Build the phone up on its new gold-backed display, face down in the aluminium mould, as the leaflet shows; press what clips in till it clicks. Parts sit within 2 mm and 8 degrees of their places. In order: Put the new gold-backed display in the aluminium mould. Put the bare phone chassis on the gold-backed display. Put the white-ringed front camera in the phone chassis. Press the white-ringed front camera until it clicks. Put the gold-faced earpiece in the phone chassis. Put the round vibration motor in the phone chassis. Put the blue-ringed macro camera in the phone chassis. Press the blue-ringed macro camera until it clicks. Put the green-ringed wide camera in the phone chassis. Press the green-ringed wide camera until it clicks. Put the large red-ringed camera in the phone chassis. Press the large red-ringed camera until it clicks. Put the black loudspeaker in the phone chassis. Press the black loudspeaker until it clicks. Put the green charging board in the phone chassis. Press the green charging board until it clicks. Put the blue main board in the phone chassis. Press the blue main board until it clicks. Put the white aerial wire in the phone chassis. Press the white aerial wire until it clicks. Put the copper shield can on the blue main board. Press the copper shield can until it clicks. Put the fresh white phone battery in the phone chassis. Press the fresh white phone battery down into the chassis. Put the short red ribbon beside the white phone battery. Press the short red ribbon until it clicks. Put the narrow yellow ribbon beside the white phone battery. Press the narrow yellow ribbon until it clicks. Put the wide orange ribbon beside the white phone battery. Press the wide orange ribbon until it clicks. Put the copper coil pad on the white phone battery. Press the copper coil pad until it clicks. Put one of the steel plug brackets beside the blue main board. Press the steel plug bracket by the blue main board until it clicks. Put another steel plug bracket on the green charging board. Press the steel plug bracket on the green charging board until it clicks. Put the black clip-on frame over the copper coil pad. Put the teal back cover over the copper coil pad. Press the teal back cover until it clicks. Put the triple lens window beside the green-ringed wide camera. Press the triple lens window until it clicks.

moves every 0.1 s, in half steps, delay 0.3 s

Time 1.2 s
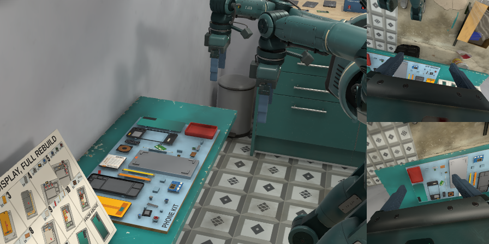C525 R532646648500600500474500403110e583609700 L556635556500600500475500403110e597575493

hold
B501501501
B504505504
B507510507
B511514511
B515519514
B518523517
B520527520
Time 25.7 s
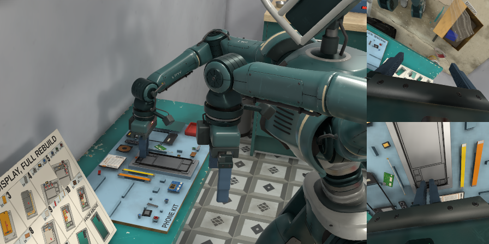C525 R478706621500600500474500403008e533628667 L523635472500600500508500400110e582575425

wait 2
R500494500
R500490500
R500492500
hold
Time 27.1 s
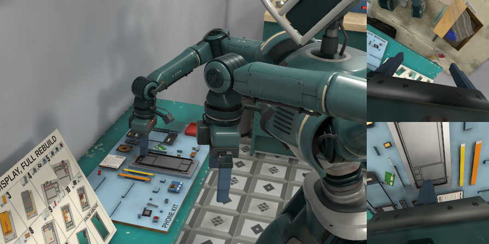C525 R478704621500600501474500403000e533628667 L523635472500600500508500400110e582575425

R500508500
R500508500
R500508500
hold
hold
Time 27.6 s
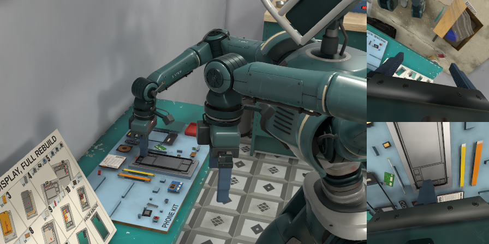C525 R478705621500600500474500403000e533628667 L523635472499600500508500400110e582575425

R500496500
R500488500500506500517
R500488500500538500500
R500494500500572500500
R500500500500586500500
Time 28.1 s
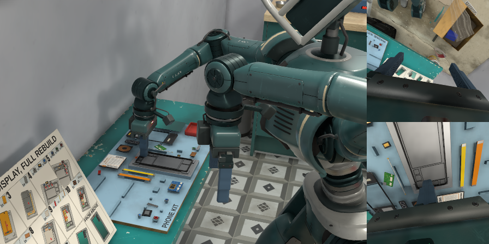C525 R479705621500600501474501403000e533628667 L523635472500600500508500400110e582575425

R499500498500590500500
R500500500500590500500
R503500501500586500500
R519494507498566501500e513488511
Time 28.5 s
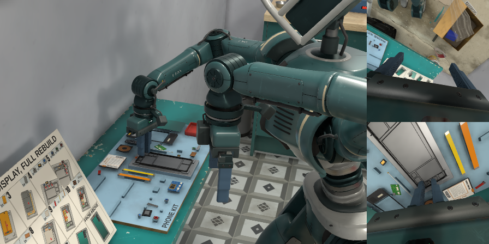C525 R478703621500600501428500431017e534629667 L523635472500600500508500400110e582575425

R541488513500544500500e533484524
R567490522500534500500
R589496530499532498500
R589502530499532498500
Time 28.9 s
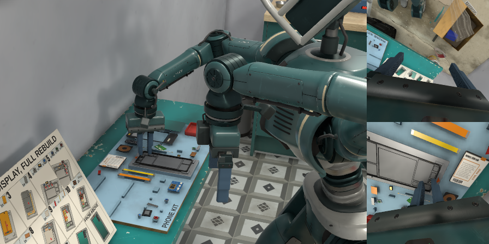C525 R480703622500600500403500477017e535628669 L523635472500600500508500400110e582575425

R576508524500530500500
R553516517500526500500
R530520510500520500500
R512514504499510498500
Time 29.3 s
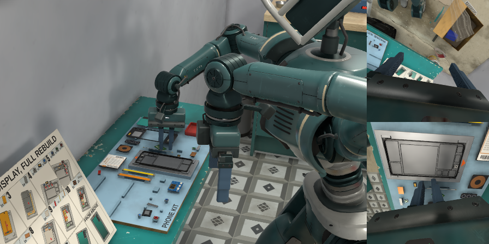C525 R497702628500600500400500502017e550625676 L523635472500600500508500400110e582575425

hold
hold
R500512500
R501524502
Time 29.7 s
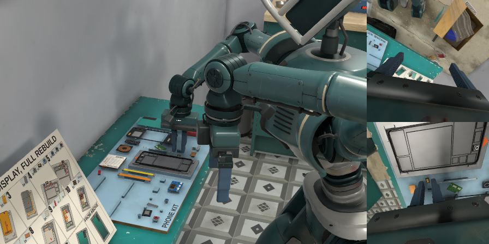C525 R505705630500600500402500517017e556624679 L523635472500600500508500400110e582575425

R501522502
R500512500
hold
R500502500
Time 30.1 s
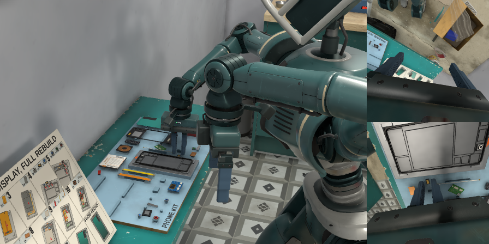C525 R505708630500600500402500517017e556625678 L523635472500600500508500400110e582575425

R500502500502500499490
hold
hold
hold
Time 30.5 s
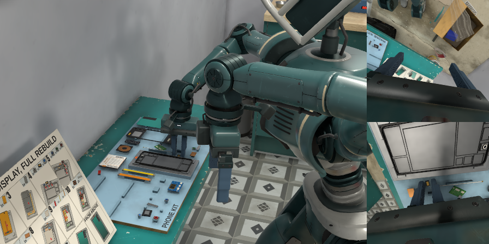C525 R505709630500600500401500517017e555625678 L523635472500600500508500400110e582575425

hold
hold
R501478502
R495458499
R467460485500502500500
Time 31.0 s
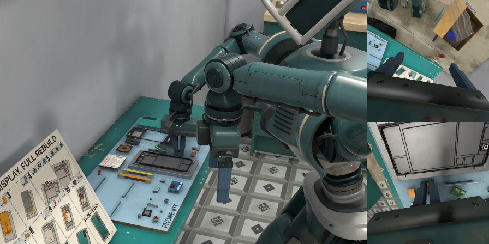C525 R505710630501600501401501517008e555626678 L523635472500600500508500400110e582575425

R435470470500504500500
R416484462500506500500e422508468
R411496461500508500500e417510459
R418502466501510502500
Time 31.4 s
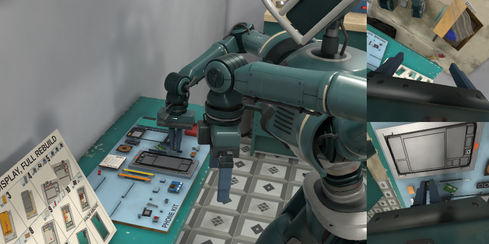C525 R500702628501600500402500518008e554625678 L523635472499600500508500400110e582575425

R435506470500508500500
R451510478500506500500
R468512486501504502500
R487508494499502503500
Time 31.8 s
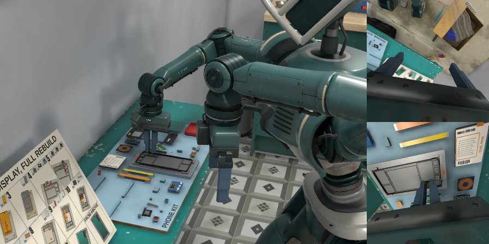C525 R480702619501600501403501525008e534628668 L523635472499600500508500400110e582575425

R497502499
hold
hold
R500504500
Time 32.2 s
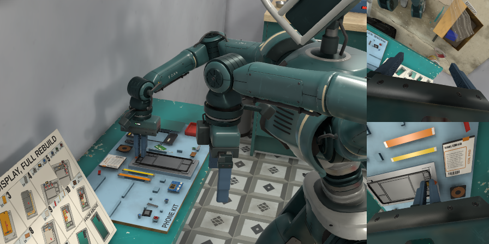C525 R476703617500600500404500527008e530630665 L523635472500600500508500400110e582575425

R500508500
R500510500
R499508498
R501504497500502500500
R502502499500502500505
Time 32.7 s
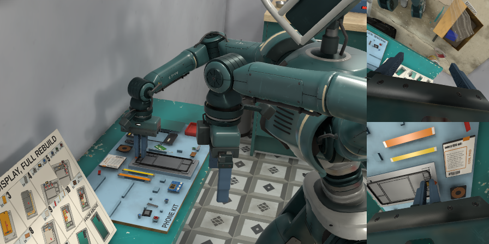C525 R476704617500600500404500527008e531630665 L523635472500600500508500400110e582575425

hold
hold
hold
hold
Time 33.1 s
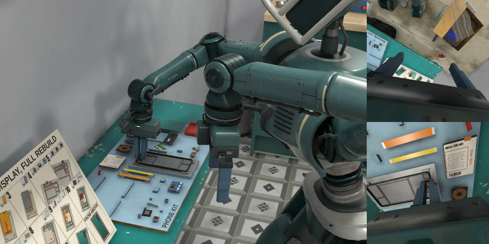C525 R476705617500600500404500528012e530630665 L523635472500600500508500400110e582575425

hold
R500498500
R500496500
R502496499
R506498499
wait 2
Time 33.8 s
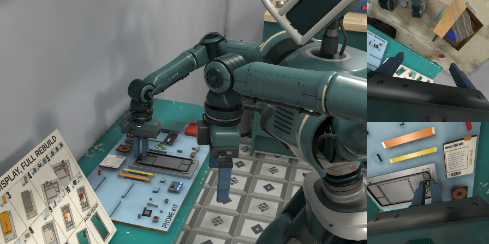C525 R476705617500600500404500528013e530630665 L523635472500600500508500400110e582575425

R500502500500500500487
hold
R500500500
hold
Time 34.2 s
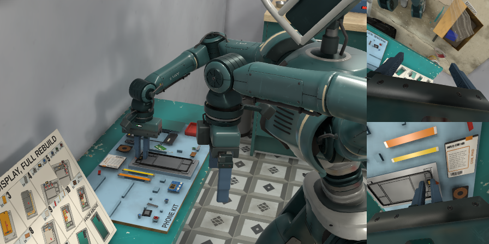C525 R477705617500600500404500528013e531630665 L523635472500600500508500400110e582575425

hold
R500502500
R500504500
R500506500
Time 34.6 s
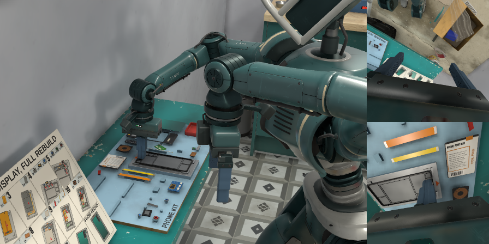C525 R477705617500600500404500528000e531630665 L523635472500600500508500400110e582575425

R500506500
R501506502
hold
hold
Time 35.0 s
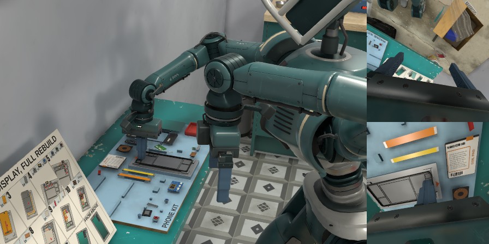C525 R477705617500600500404500528000e531630665 L523635472499600500508500400110e582575425

hold
R501504502
hold
R502504503
R503504505
R503504505
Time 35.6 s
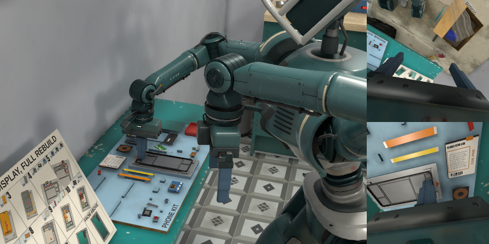C525 R477705617500600500404500528000e531630665 L523635472499600500508500400110e582575425

hold
hold
R500504500
R500504496
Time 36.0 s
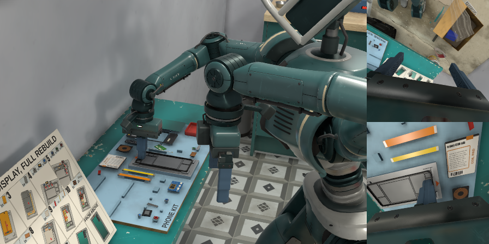C525 R477705617500600500404500528000e531630665 L523635472500600500508500400110e582575425

R499504494
hold
hold
R501504497
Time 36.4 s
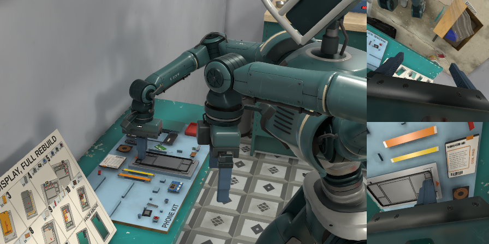C525 R477705617500600500404500528000e531630665 L523635472499600500508500400110e582575425

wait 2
R498504501
R498504504
hold
R498504504
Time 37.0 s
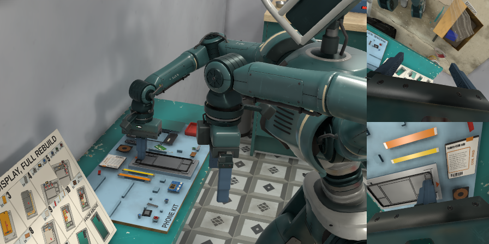C525 R477705617500600500404500528000e531630665 L523635472499600500508500400110e582575425

hold
hold
hold
R504504500
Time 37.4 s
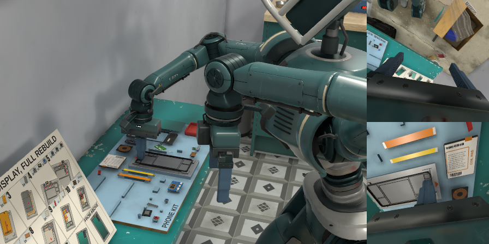C525 R476705617500600500404500528000e531630665 L523635472499600500508500400110e582575425

R509504499
R509504499
R506504499
R504504500
hold
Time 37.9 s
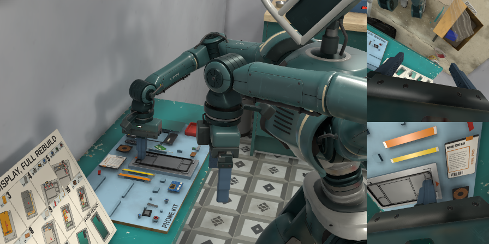C525 R477705617499600500404499528000e531630665 L523635472500600500508500400110e582575425

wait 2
R503502501
R501502502
R497502502
R497504502
R498506501
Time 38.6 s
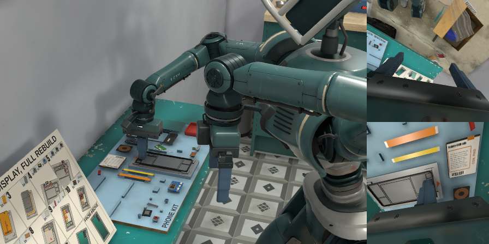C525 R478705617500600500404500528000e531630665 L523635472500600500508500400110e582575425

hold
hold
hold
R500504500
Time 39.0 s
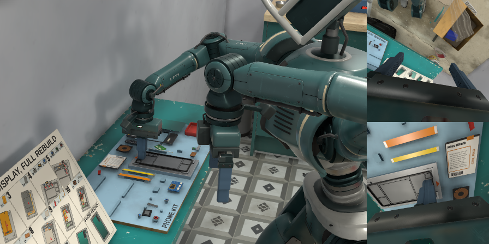C525 R477705617500600500404500528000e531630665 L523635472499600500508500400110e582575425

R501504502
R500504504
R501504506
R501504506502500499500
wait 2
R499504498
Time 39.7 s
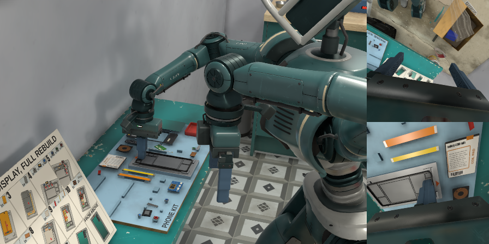C525 R477705617500600500404500528000e531630665 L523635472499600500508500400110e582575425

R499504494
R498504492
R498504492
hold
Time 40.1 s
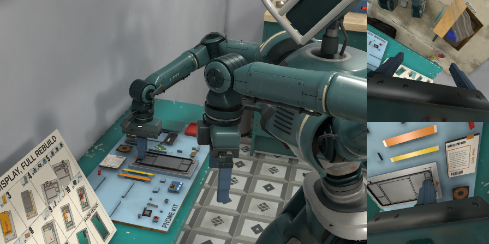C525 R477705617500600501404500528000e531630665 L523635472499600500508500400110e582575425

hold
hold
R498504501
R499504505
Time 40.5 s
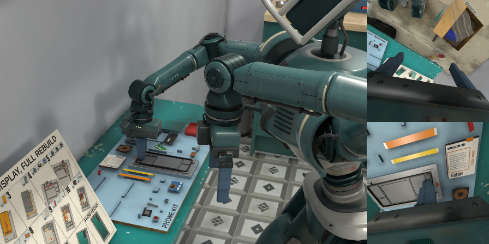C525 R477705616500600501404500528000e530631665 L523635472499600500508500400110e582575425

R497504507
R498504504
hold
R498504501
hold
